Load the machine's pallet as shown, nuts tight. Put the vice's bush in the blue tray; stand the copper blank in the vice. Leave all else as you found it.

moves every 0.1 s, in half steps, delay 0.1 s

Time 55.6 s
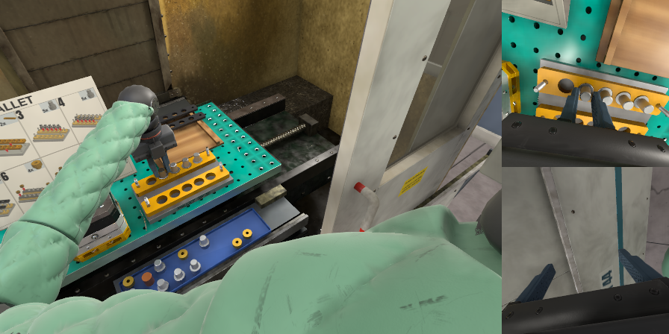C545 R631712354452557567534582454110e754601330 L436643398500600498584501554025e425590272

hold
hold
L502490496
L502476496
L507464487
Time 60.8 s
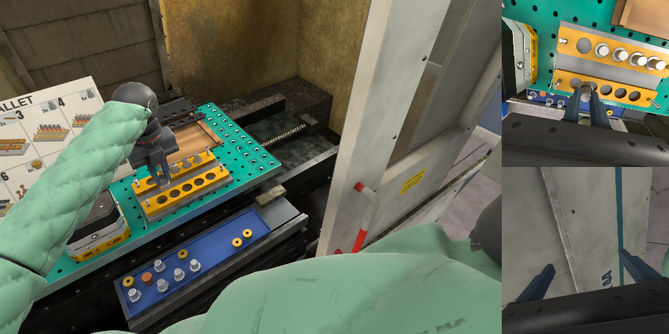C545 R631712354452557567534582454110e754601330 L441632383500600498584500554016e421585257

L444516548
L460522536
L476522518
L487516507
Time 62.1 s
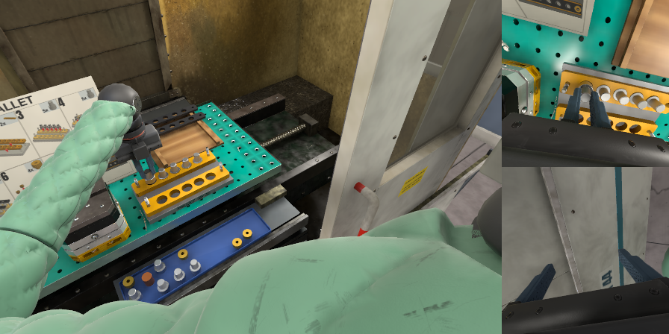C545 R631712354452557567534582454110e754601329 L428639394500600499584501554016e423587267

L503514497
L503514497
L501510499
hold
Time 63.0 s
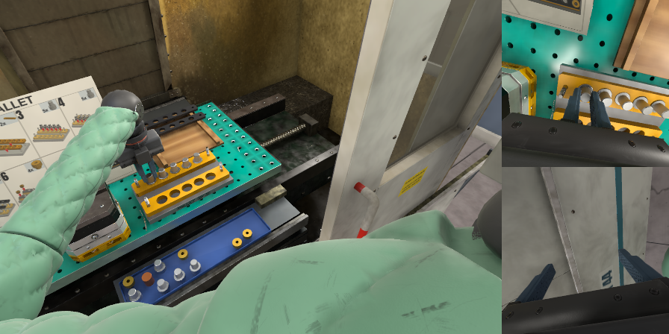C545 R631712354452557567534582454110e754601329 L429643394500600499584501554026e424588267

L502496496
L503486494e494492503
L504474490
L515462472
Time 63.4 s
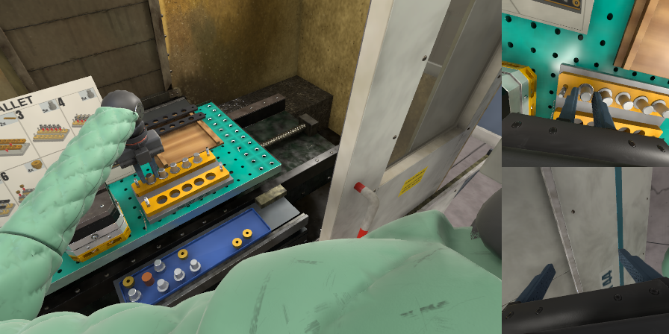C545 R631712354452557567534582454110e754601329 L429642393500600499584501554024e423588267

L531458451
L546468429
L554482415500500500508
L557506409
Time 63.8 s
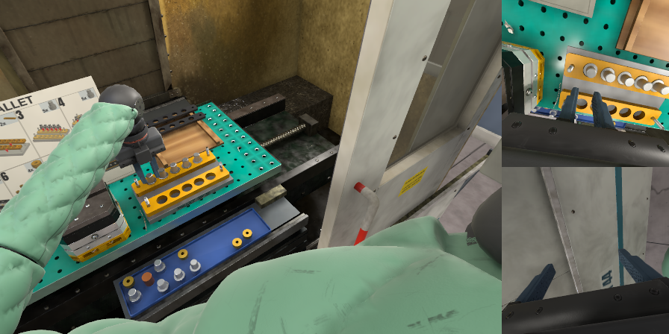C545 R631712354452557567534582454110e754601330 L434635384500600499584501554024e421584258

L557528412
L556548419
L553558422
L550564428
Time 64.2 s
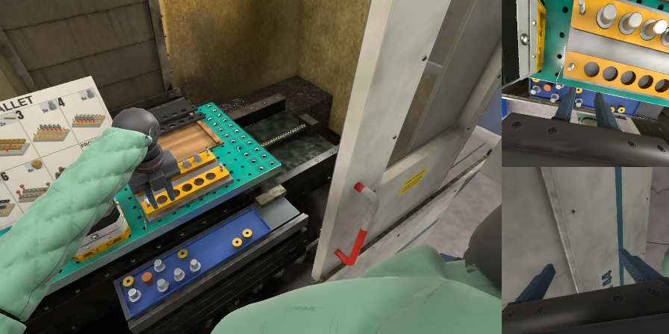C545 R631712354452557567534582454110e754601330 L446640367499600499584501554032e420583243

L550568430e508500451
L544570436
L537568443
L529560455
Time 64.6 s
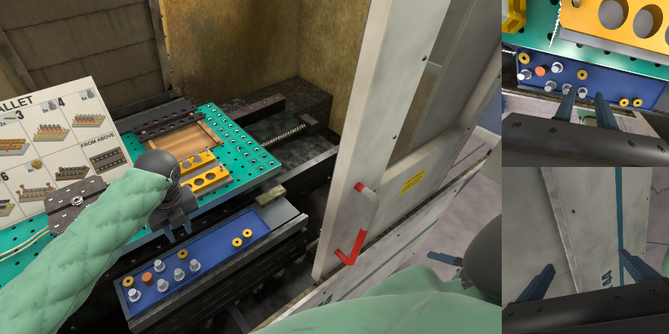C545 R631712354452557567534582454110e754601330 L456656351500600499584501554032e423584230

L523550467
L515534481
L509520489
L504508496
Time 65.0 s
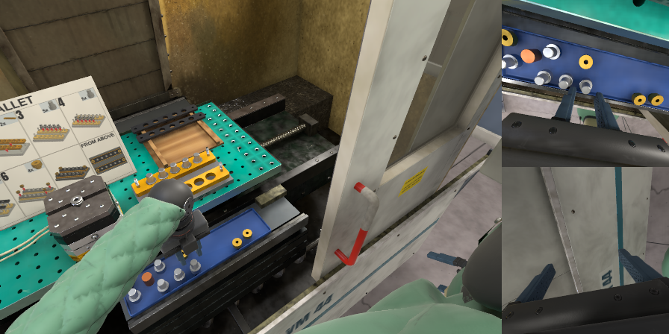C545 R631712354452557567534582454110e754601330 L460666345500600499584501554032e424586227

hold
hold
hold
L503504500
L501512501
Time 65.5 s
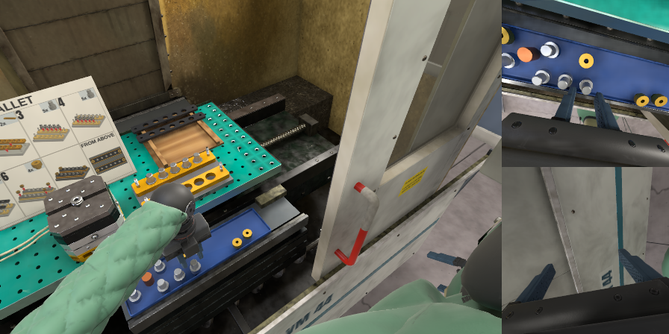C545 R631712354452557567534582454110e754601330 L460667345500600499584501554032e425586227

L503520500
L503524500
L503520500
L501512499
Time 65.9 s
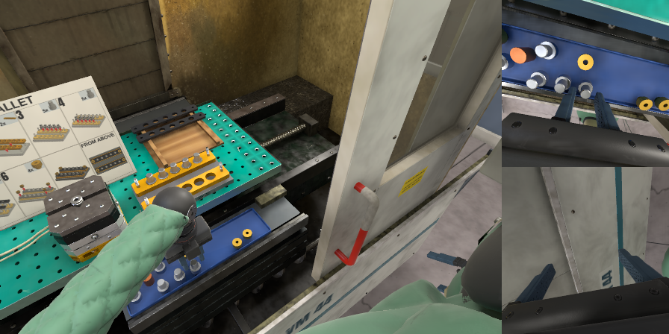C545 R631712354452557567534582454110e754601330 L460672345500600499584501554032e426588227

L501504499
L501500499
hold
L501496499500500500468
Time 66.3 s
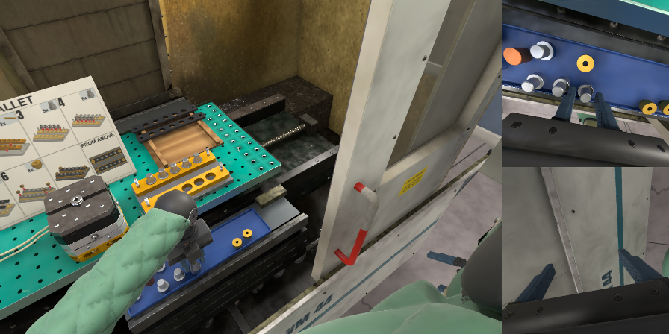C545 R631712354452557567534582454110e754601330 L460673345500600499584501554032e426589227

hold
hold
hold
hold
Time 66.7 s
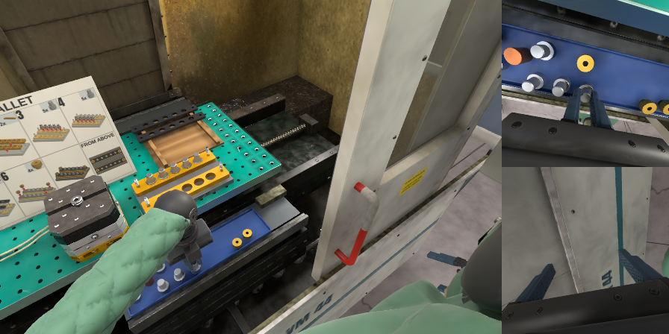C545 R631712354452557567534582454110e754601330 L460673345500600499584501554016e426589227

hold
L501486499
L501470501
L501448513
L505432526
L509422547
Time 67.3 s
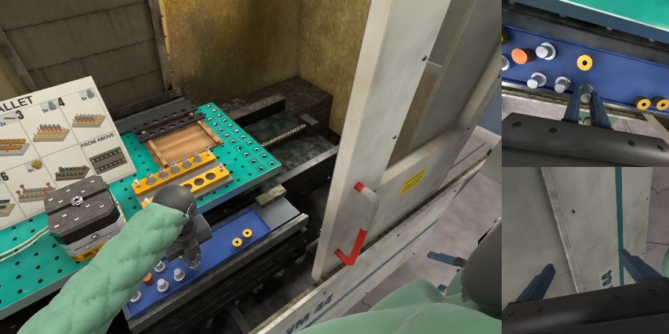C545 R631712354452557567534582454110e754601330 L460668346500600499584501554016e425587228

L511420564
L514424575
L515430580
L516434584e502518589
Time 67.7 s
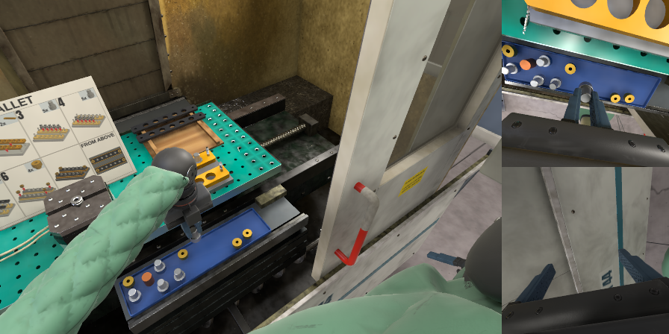C545 R631712354452557567534582454110e754601330 L462652358500600499584501554016e424589238

L518438585e505516595
L518446588e510516598
L518454591
L515466582
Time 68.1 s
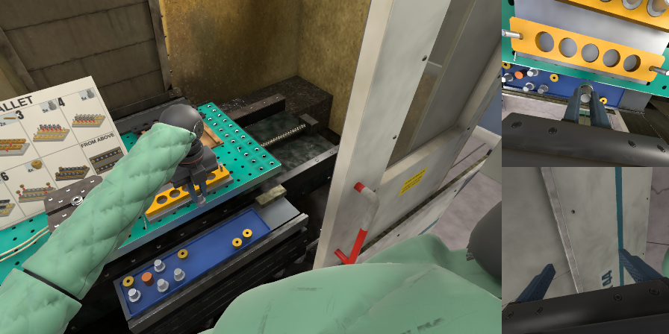C545 R631712354452557567534582454110e754601330 L466640377500600498584501554016e425593257

L515474574
L511488555501500501500
L509502544
L505510526
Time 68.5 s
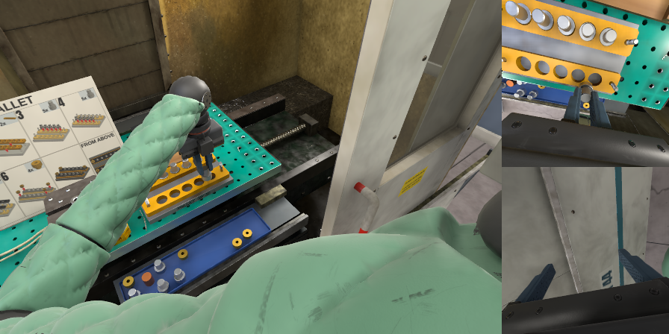C545 R631712354452557567534582454110e754601329 L469635394500600498584501554016e430596275

L502510514
L500506503
hold
hold
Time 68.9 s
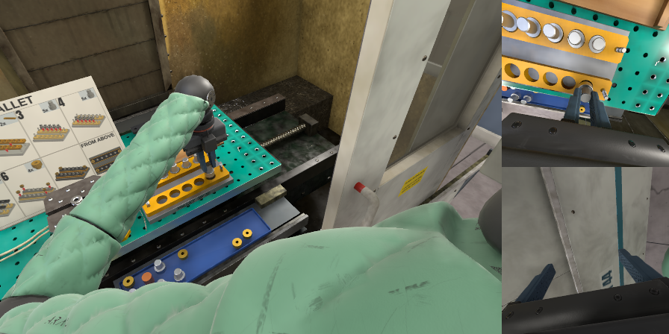C545 R631712354452557567534582454110e754601329 L469637397499600499584501554016e431597277

hold
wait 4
L500500497
L501502499
L501506499
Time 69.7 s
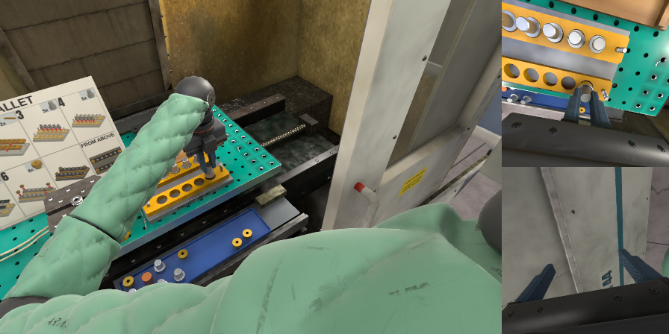C545 R631712354452557567534582454110e754601329 L469638397499600499584501554016e431597277

L500508497
L500514497
L500516497
L500516497
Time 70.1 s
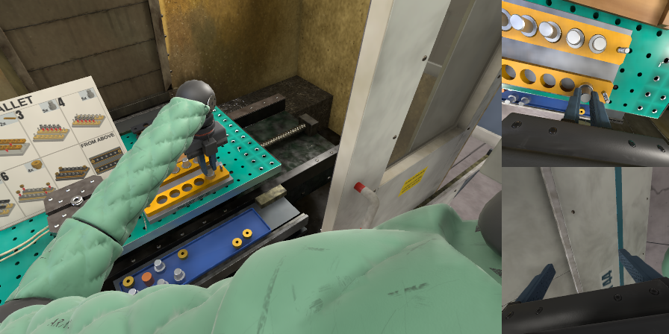C545 R631712354452557567534582454110e754601329 L469641397499600499584501554016e431597277

L500510497
hold
hold
L500500497500500500515
L500500497500500500508
